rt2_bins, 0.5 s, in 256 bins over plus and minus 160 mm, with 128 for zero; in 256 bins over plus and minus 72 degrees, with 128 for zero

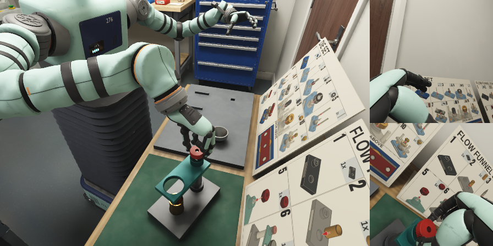R 609 -260 152, 0 -1 -100, 100 -4 0, 15, tips 12 21 104, 13 59 105, 5 38 53. L 519 299 251, 25 -89 -39, -90 -7 -42, 81, tips 13 10 103, 18 -89 104, 3 -89 105. Camera 740 -554 492, -37 68 -63, 88 47 -1

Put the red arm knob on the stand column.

0 130 128 128 129 127 25 255 128 128 128 128 128 128 128 128 128 128 128 128 128 128 128 0 128 128 128 128 128 128 128 128 128
